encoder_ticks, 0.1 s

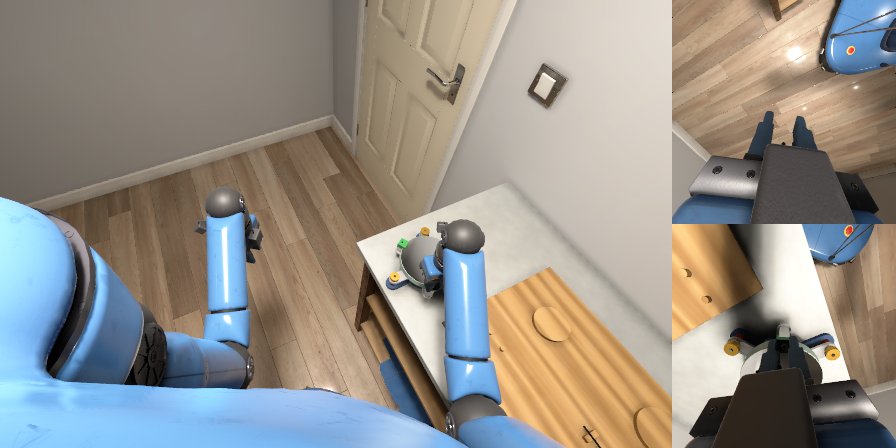R joints -14 10 99 0 -109 168, 480 -113 96, 0 0 -100, -45 89 0, 16. L joints 25 3 108 2 -109 -108, 420 363 98, 4 -2 -100, -99 -10 -4, 30. Torso joints 798. Base. Camera 98 22 852, 53 17 -83, 31 -95 0
1883,2165,3170,2048,808,3955,16,2328,2079,3281,2070,804,817,30,798,0,0,2048

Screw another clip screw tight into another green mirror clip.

1883,2166,3172,2047,805,3682,16,2328,2079,3281,2070,805,817,30,798,0,0,2048
